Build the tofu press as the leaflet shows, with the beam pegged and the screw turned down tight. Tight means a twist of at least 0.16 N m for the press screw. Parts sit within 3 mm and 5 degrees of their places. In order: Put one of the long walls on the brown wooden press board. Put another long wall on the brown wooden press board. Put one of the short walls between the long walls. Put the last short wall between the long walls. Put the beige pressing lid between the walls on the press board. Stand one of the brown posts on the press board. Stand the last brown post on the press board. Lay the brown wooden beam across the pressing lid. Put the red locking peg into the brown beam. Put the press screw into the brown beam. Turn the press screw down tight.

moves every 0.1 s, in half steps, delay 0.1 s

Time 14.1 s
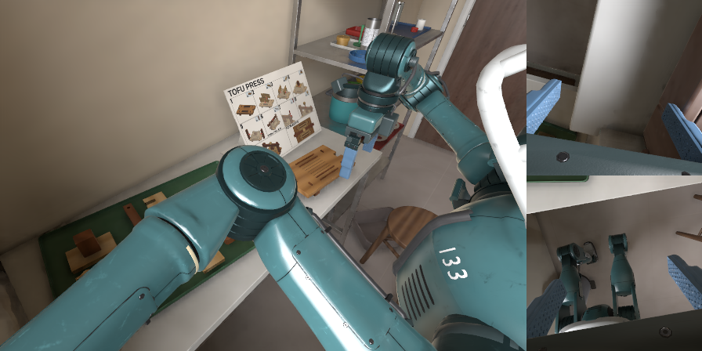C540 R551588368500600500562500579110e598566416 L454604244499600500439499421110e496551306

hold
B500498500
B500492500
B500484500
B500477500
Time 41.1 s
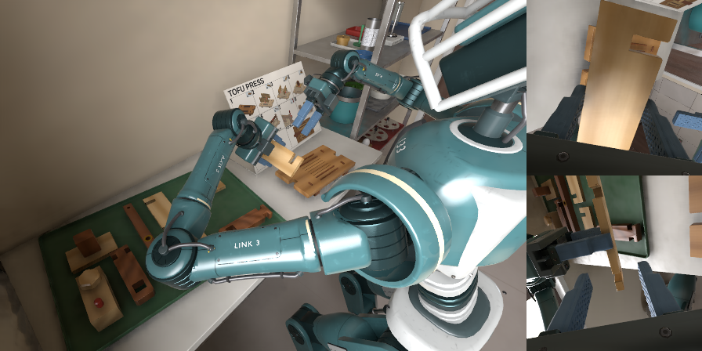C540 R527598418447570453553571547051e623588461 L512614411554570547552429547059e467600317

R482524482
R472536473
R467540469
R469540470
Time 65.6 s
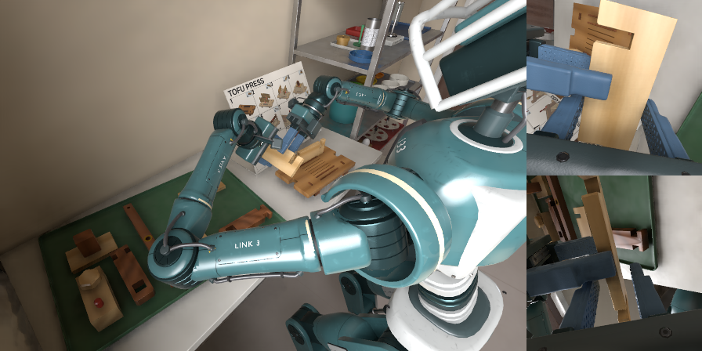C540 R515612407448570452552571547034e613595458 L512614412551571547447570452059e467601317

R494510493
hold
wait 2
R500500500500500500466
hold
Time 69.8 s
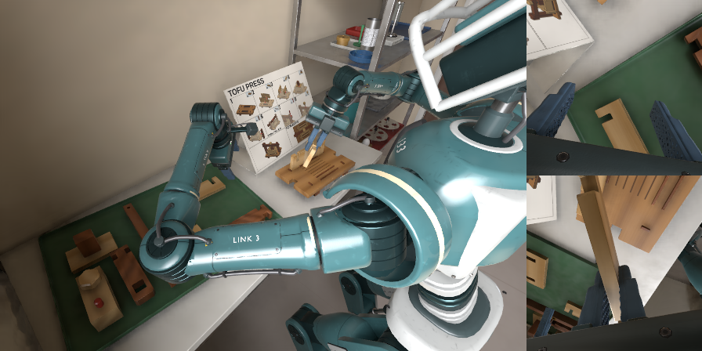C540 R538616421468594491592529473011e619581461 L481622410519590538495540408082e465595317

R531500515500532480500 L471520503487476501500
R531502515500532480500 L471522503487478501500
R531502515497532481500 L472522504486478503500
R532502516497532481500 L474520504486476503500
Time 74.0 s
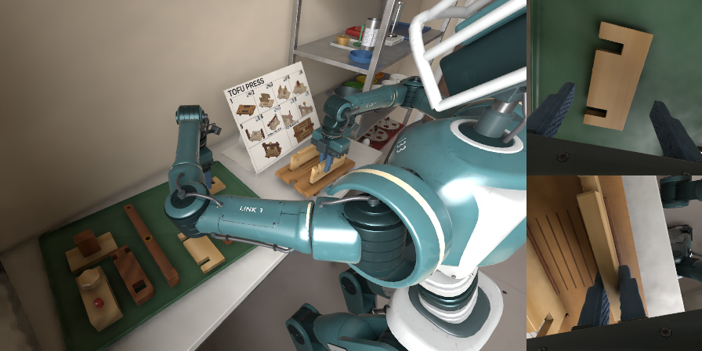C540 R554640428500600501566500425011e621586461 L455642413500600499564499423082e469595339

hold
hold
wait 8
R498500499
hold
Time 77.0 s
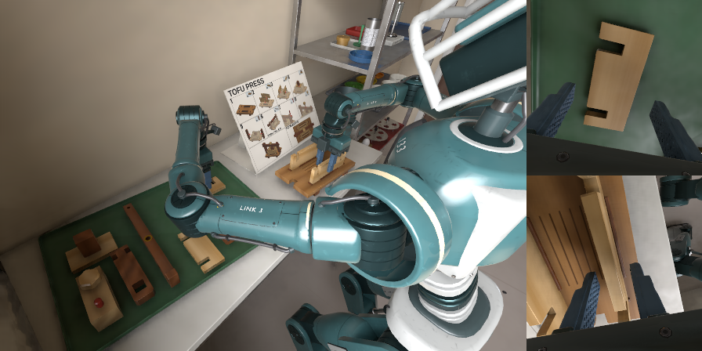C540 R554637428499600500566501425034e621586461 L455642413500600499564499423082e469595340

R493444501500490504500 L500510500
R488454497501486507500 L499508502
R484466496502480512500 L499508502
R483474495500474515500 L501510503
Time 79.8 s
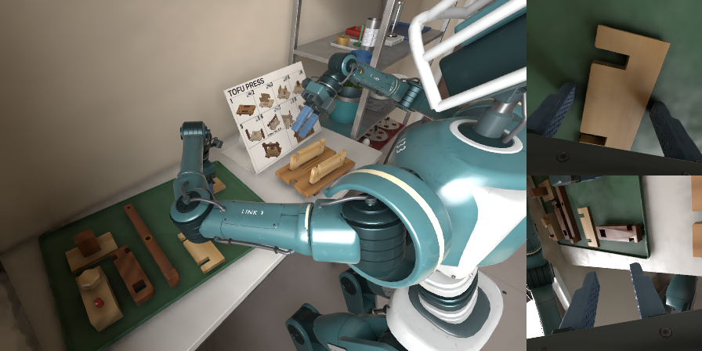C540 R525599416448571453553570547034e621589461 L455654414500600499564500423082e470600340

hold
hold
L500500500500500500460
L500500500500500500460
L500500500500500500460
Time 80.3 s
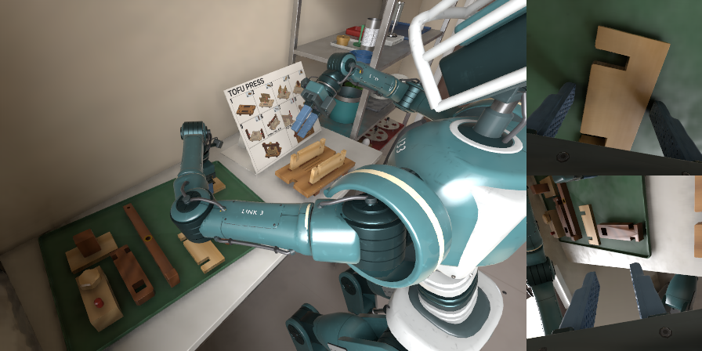C540 R525599416448570452552571547034e621590461 L455654414500600499564500423077e470600340

L500500500500500500460
L500500500500500500460
L500500500500500500490
L500500500500500500490
L500500500500500500490
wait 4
L500496500
L501490498
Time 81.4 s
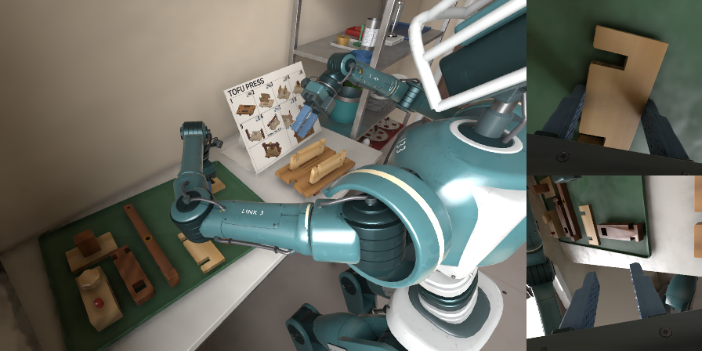C540 R525599416448571452552571547034e621590461 L455654414500600499564500423059e470600340

L501482498
L500478500
L499474502
L500468500
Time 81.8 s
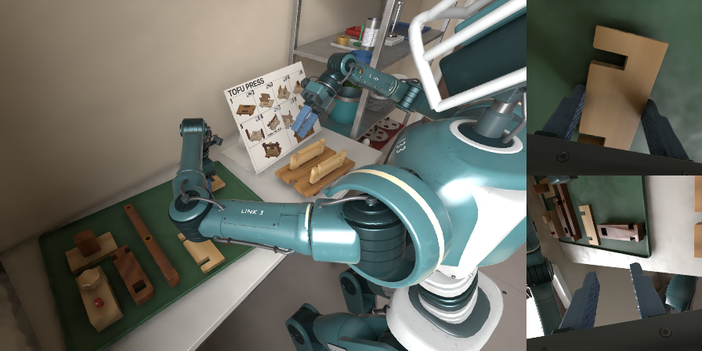C540 R525599416448571452552571547034e621590461 L455651414500600499564500423059e470598340

L503460499501496498500
L507458499500494496500
L514462497499488493500
L525468497498482490500
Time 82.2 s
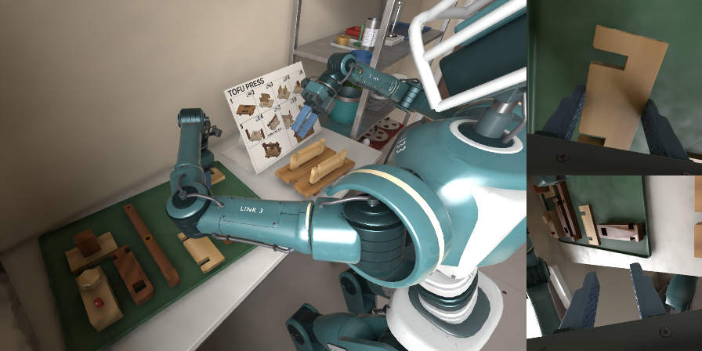C540 R525599416448571452552571547034e621590461 L456643414501600499565499424059e469595340

L532476496499478487500
L539480495498474484500
L539482495499470482500
L539484495499470482500
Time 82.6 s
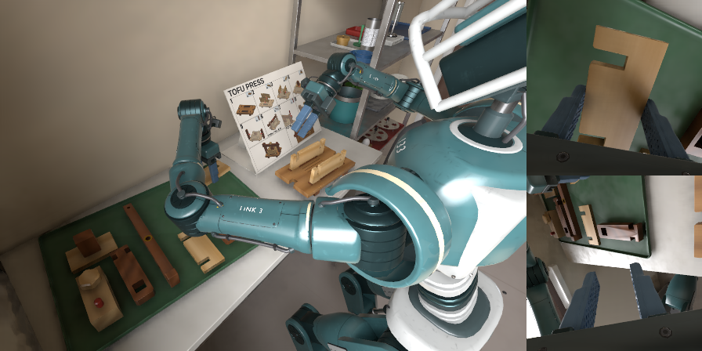C540 R525599416448571452552571547034e621590461 L462637413510599499576492436059e469595340

L541484495497470481500
L543482496497468481500
L540482497499470482500
L540482497499470482500
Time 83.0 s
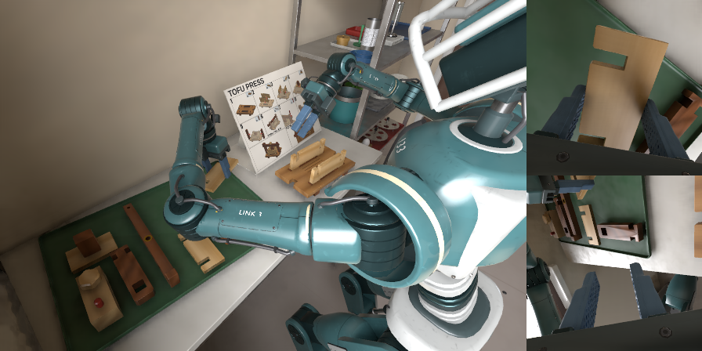C540 R525599416448570452552571547034e621590461 L471633412523597502587480455059e469596338

L540480497499470482500
L540480497499470482500
L540480497499470482500
L539480499497470481500
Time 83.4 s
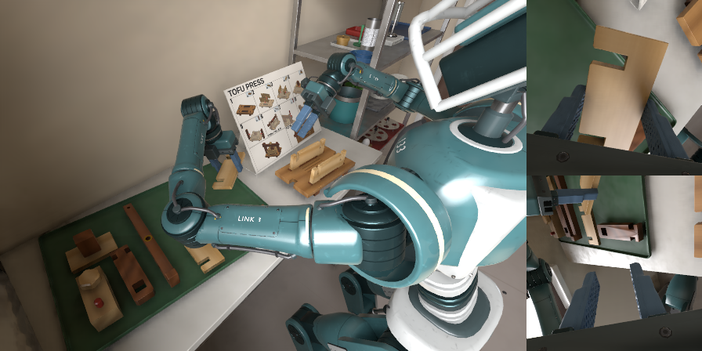C540 R525599416448570452552571547034e621590461 L479629412535593508592468476059e468598335

L539480499497470481500
L539482499499470482500
L539480499499470482500
L539480499499470482500
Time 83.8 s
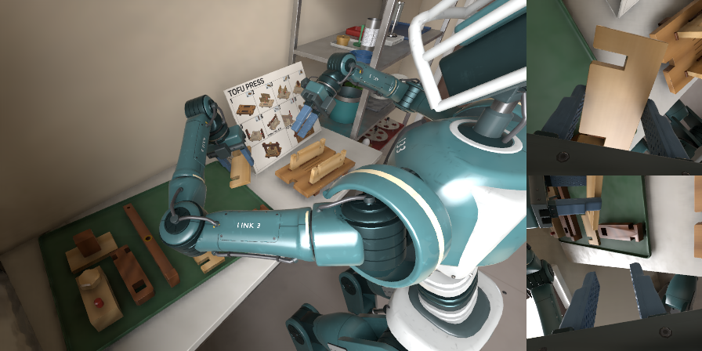C540 R525599416448570452552571547034e621590461 L488625412544588516590456497059e468600331

L539480499499470482500e496502474
L538480498499470482500
L537480500499470482500
L539482501499468482500
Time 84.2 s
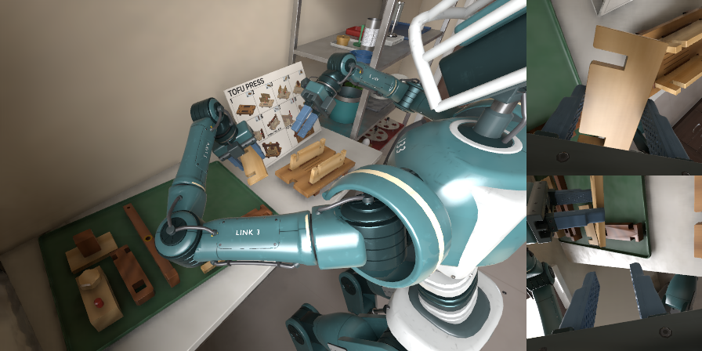C540 R525599416448570452552571547034e621590461 L496621412550582526582445517059e467601326

L539480499499468482500
L538480498499470482500
L538480498499470482500
L537482500499472482500
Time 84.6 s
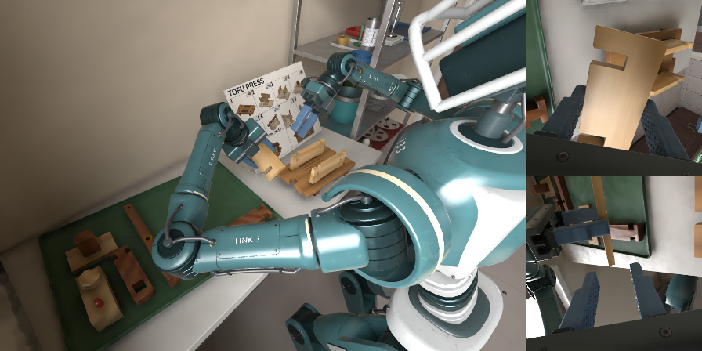C540 R525599416448570452552571547034e621590461 L504617412553576538568435535059e467602321

L530484500498476484500
L522488500498482488500
L511494500
L503498499501496498500
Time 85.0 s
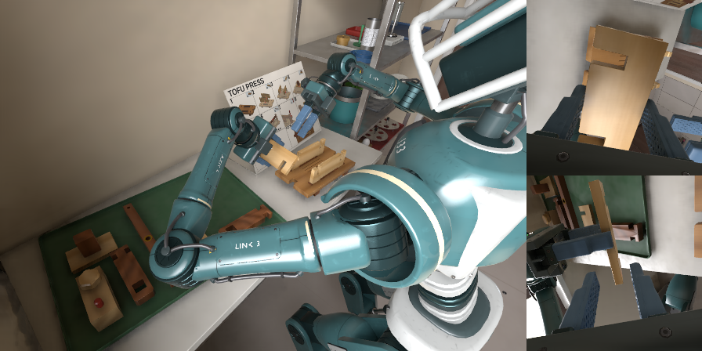C540 R525599416448570452552571547034e621590461 L511614412554570547552429547059e467602318

L500500500
L500500500500500500500
R498502499
R492508492
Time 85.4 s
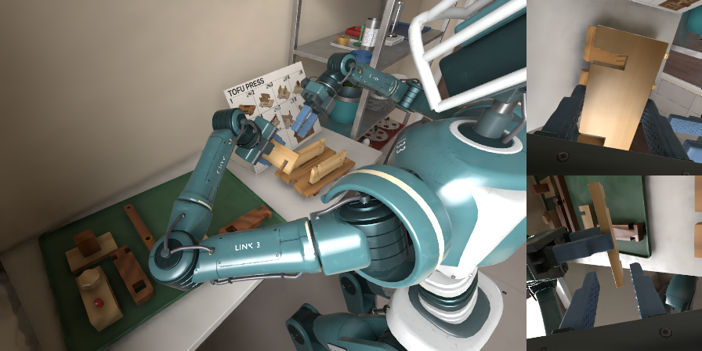C540 R525599416448571452552571547034e621590461 L511613412553570548551428548059e467602317

R485518485502500501500
R479528478
R475532477
R476530479
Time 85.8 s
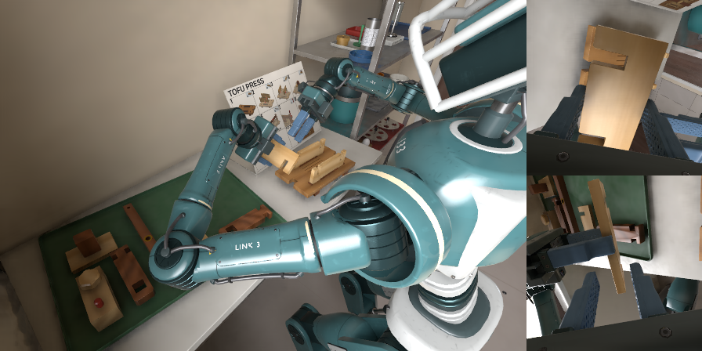C540 R522603413448571453552571548034e618591460 L511613412553570548551428548059e467602317

R478528480
R478530480
R478528480
R483524484
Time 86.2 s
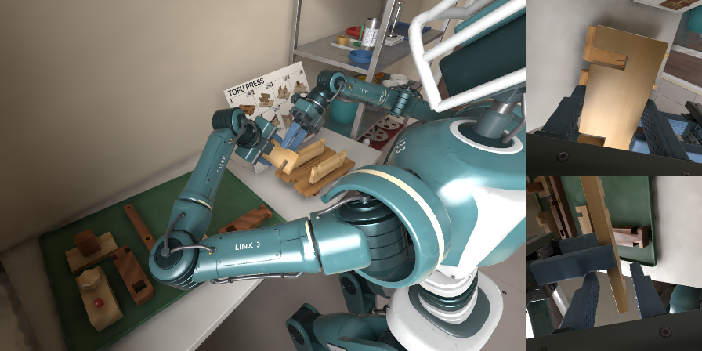C540 R517609408448571452552571548034e613594459 L511613412553570548551429548059e467602317

R489516489
R493508495
hold
R500500500500498500500
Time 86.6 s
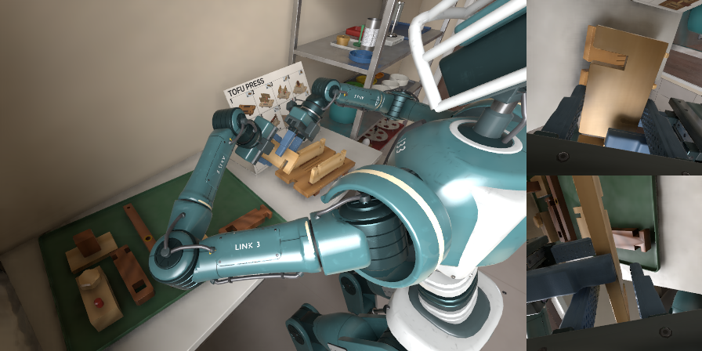C540 R514613406448571453552571548034e611596457 L511613412553570548551428548059e467602317

hold
hold
R500500500500500500466
hold
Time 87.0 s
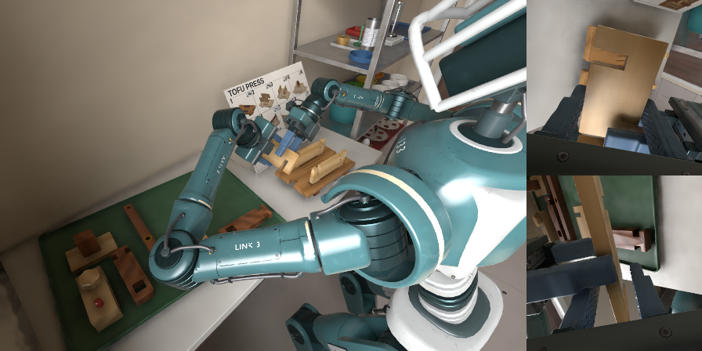C540 R514613406448571452552571548034e611596457 L511613412553570548551428548059e467602317

hold
hold
hold
hold
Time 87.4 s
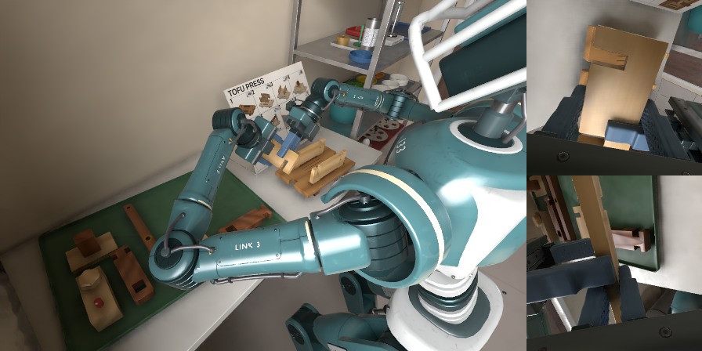C540 R514613406448571452552571548012e611596457 L511613412553570548551429548059e467602317

hold
hold
L500502500500500500523
hold
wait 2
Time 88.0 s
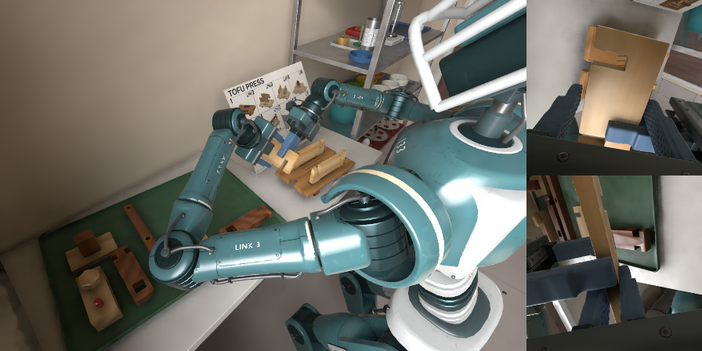C540 R514613406448571452552571548011e611596457 L511614412553570548551429548077e467602317

hold
hold
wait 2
L492488494
L482478486
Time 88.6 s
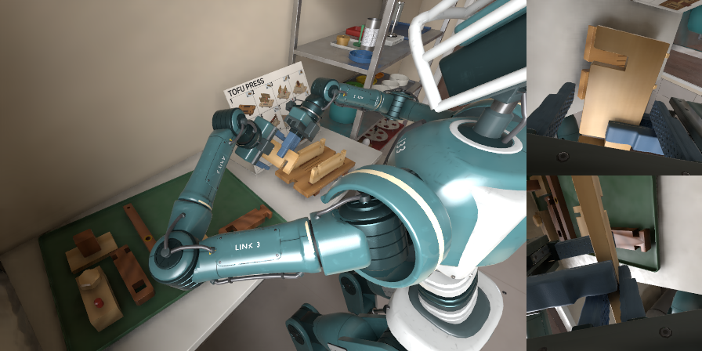C540 R514613406448571452552571548011e611596457 L511613411553570547551429548082e467602317

R506500502503500499500 L471472475499500502500
R512502507503500497500 L466472466497500503500
R521504517505502493500 L462484462495500507500
R532504526509502489500 L460502462492502510500
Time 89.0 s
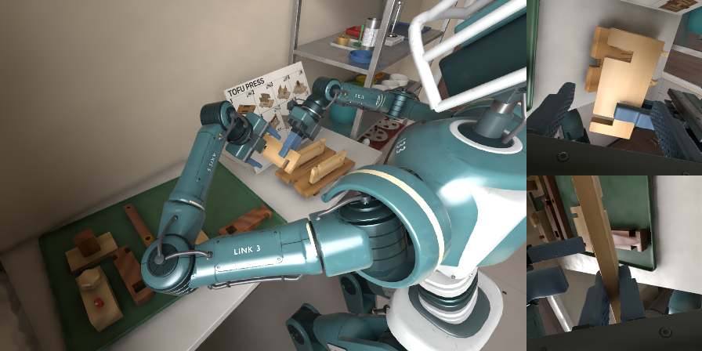C540 R516613407449572453553569549011e612595458 L505608406552571547552430549082e466599313

R546506534513500484500 L460520460488502514500
R555508540517500481500 L461532458487502516500
R562510548517500479500 L458538456487502516500
R567508552518500477500 L456540456484502517492
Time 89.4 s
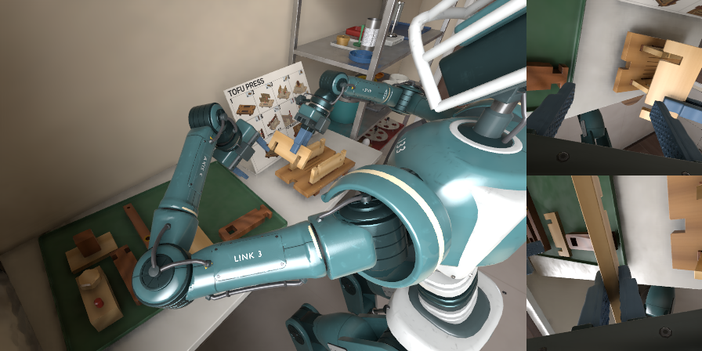C540 R528615416459584463562555556011e619590460 L495613395544581539561442554082e466595304

R569508553521500476500 L458540456484500517500
R569508553521500476500 L459538457486500518500
R569506553518500477500 L458538456486502518500
R568506554518502477500e533470503 L454538455484502517500
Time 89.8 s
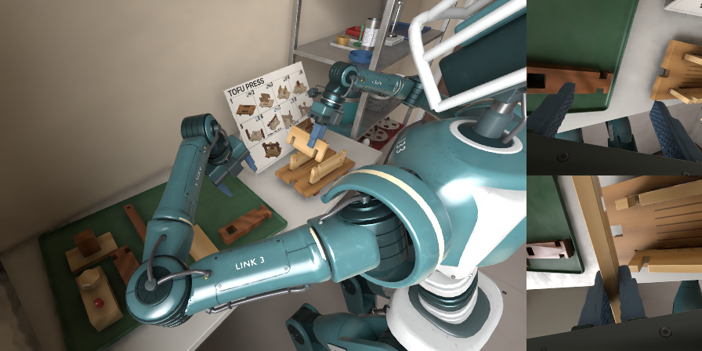C540 R541617427472593475569537562011e625586462 L487621387534589530567454559078e467594299

R566506554521502476500 L455538457484502517500
R565506551521500476500 L457536458486502518500
R564506548518500477500 L458536456486500518500
R560506542517500481500 L458536454486500518500
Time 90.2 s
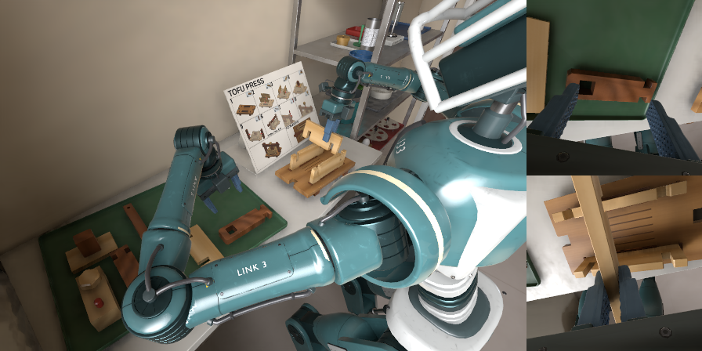C540 R555618438488599489574516566011e632581462 L478629377523595519572470562074e468592294

R548510535513500484500 L458536454486502518500
R536514528512500488500 L458536454484502517500
R523520518508500492500 L456536456484502517500
R513524510504500495500 L455534457486500518500
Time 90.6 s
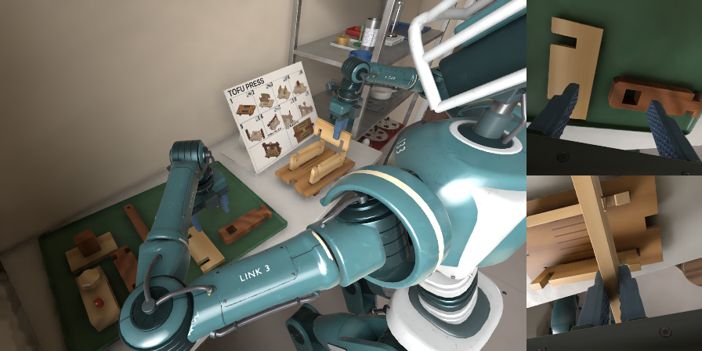C540 R565620446498600499575502566011e637579462 L469636368511599508576486564074e469591289

R507522505 L461530464488500514500
R501514503 L471524475491502511500
R499508502 L484512487
hold
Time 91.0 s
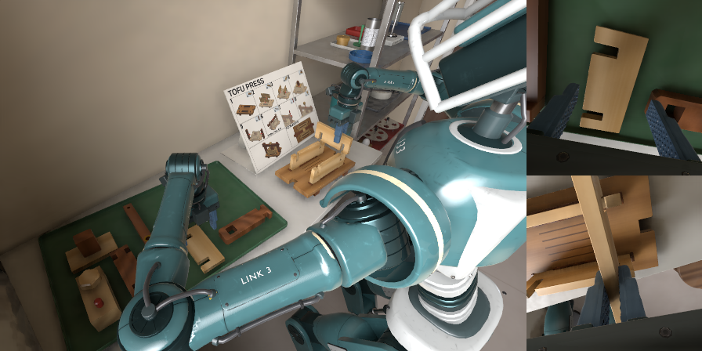C540 R566625447500600500575500566011e639581462 L462642361501600500577499564074e470590286

hold
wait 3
R498502499
R498506499
R498510499
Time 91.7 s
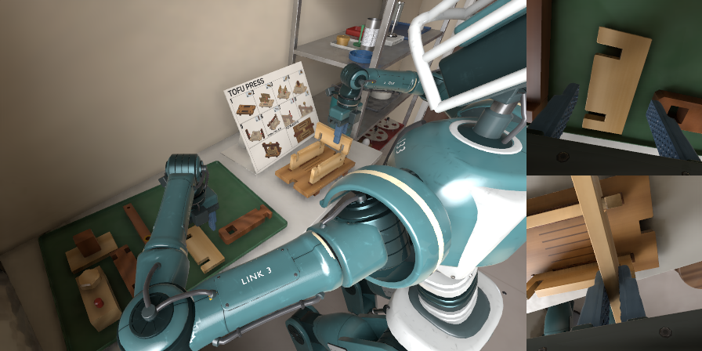C540 R566625447500600500575500566011e639581462 L461642360501600500577499564074e470590286

R500512500
R500514500
R500518500
R500520500
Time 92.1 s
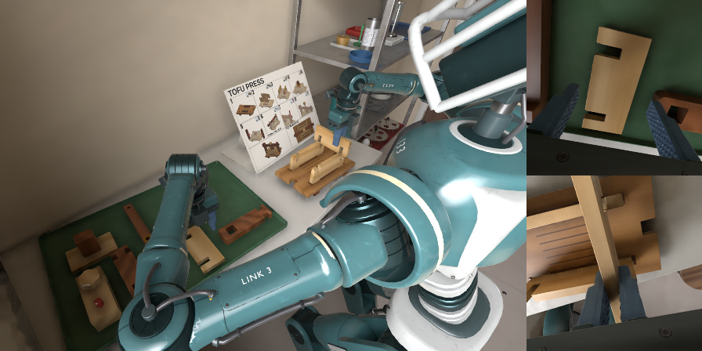C540 R566628447500600500575500566011e639582462 L461642360501600500577499564074e470590286

R500520500
R500518500
R500516500
R500512500
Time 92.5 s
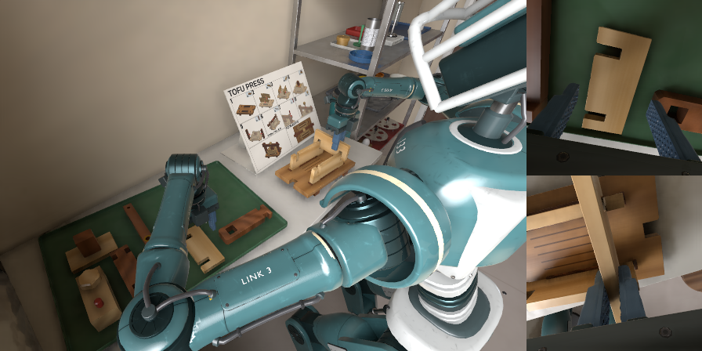C540 R566632447500600500575500566011e639584462 L461642360501600500577499564074e470590286

R500510500
R500508500
R500506500
R500504500
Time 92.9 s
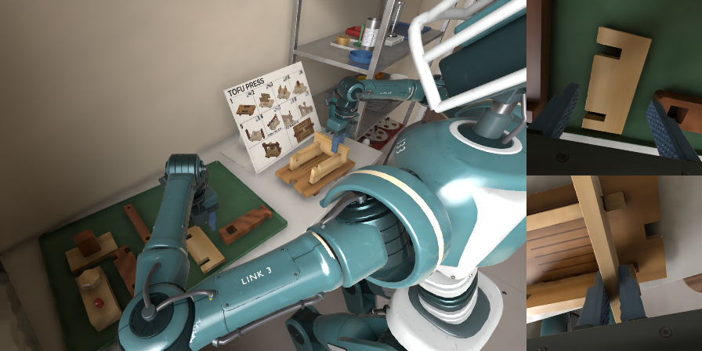C540 R566634447500600500575500566011e639585462 L461642360501600500577499564074e470590286

hold
hold
hold
R499506502
R499510502
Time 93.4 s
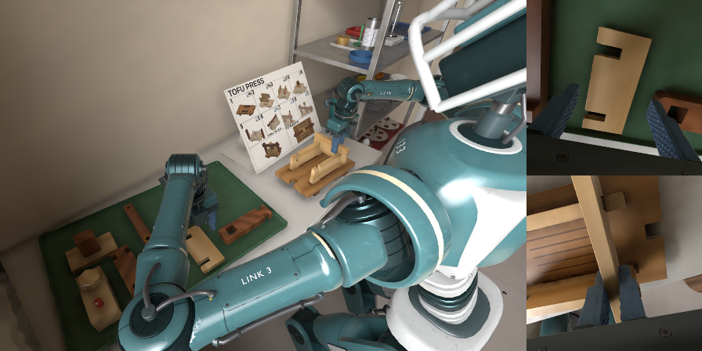C540 R566635447500600500575500566011e639586462 L461642360501600500577499564074e470590286

R500516500
R501520498
R501522498
R500518500
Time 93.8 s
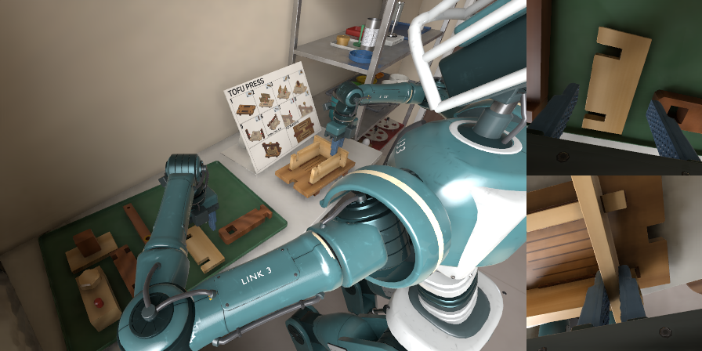C540 R566639447500600500575500566011e639587462 L461642360501600500577499564074e470590286

R498514499
R498510499
R500506500
R500506500
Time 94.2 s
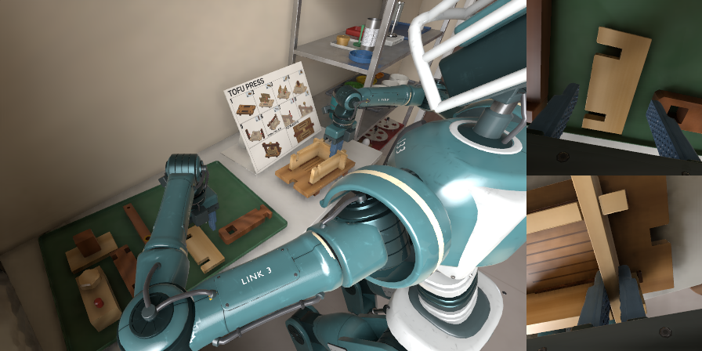C540 R566641447500600500575500566011e639588462 L461642360501600500577499564074e470590286

hold
R500508500500502500500
hold
hold
L500500500
hold
R502510501
hold
R502512501500500500500
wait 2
R502510501500500500523
R502508501
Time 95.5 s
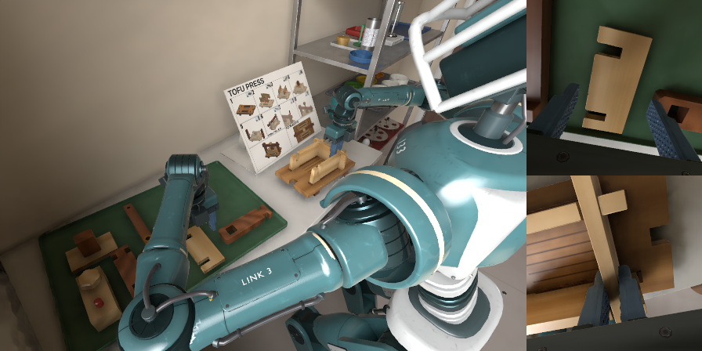C540 R566641447500600499575500566011e639589462 L462642360501600501577499564074e470590285

R500504500
R501496498
hold
R500498500
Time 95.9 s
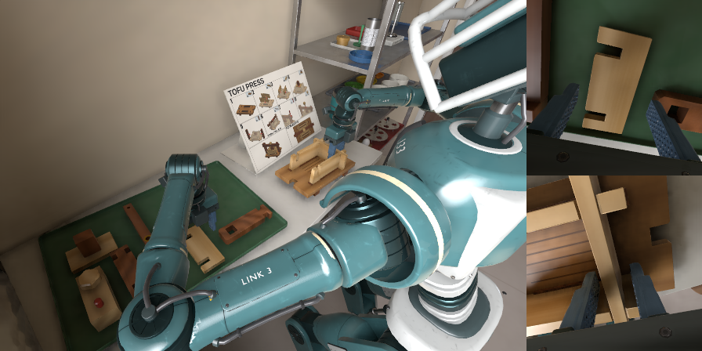C540 R566642446500600499575500566034e640589462 L462642360501600500577499564074e470590285

R499498502
hold
hold
hold
R500486500 L500504500
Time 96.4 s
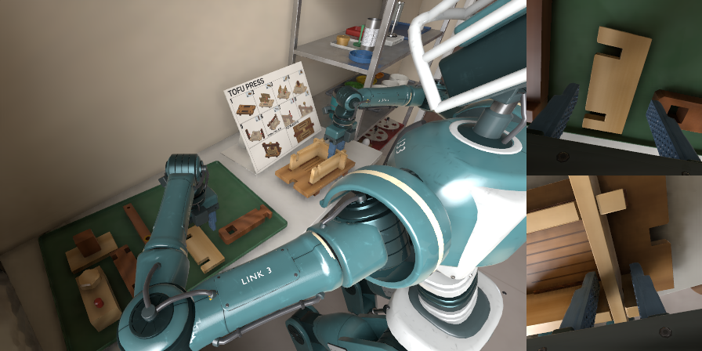C540 R566641447500600499575500566034e640589462 L462642360501600500577499564074e470590285

R500470500 L501508498
R496454498499500502500 L501514498
R492444494497500503500e490470502 L499516497499498502500
R483442489493500506500 L499516497
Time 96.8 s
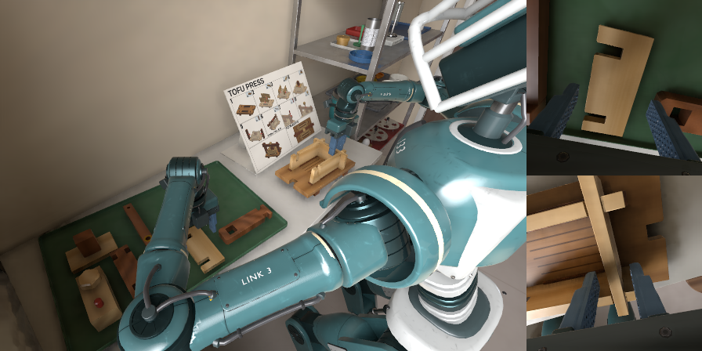C540 R565634446499600499575502566034e640586462 L462644360501600500577499564074e471590285

R475446481492500510500 L501516498
R464454472488500514500 L501516498
R454458466483500519500 L501514498
R446460462480500522500 L500512500
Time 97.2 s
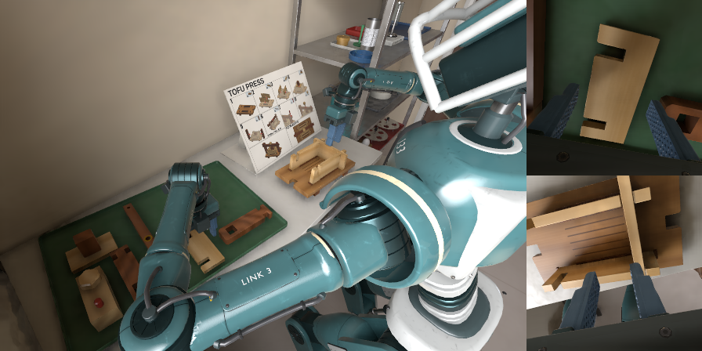C540 R559623441491599491575513565034e637582462 L462648360500600500577500564074e471590285

R440458458478498526500 L500512500
R435458453475498529500 L500512500
R435458453475500529500 L501512498
R435456453477500529500 L500510500
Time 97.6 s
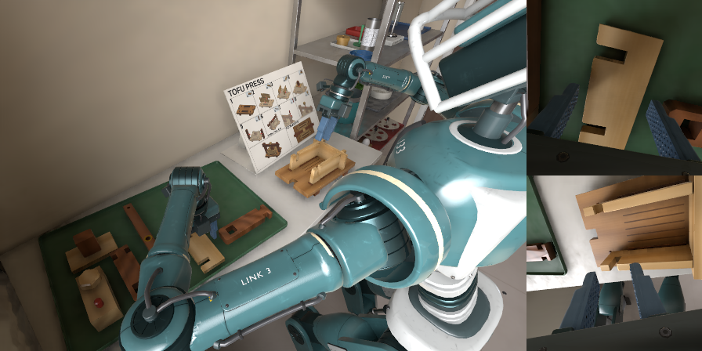C540 R546614432473593475569537562034e632583462 L462650360500600500577500564074e471591285

R436456452478500528500 L500510500
R436456452476500527500 L500510500
R437458454476500527500 L500510500
R447464461481500525500 L500508500
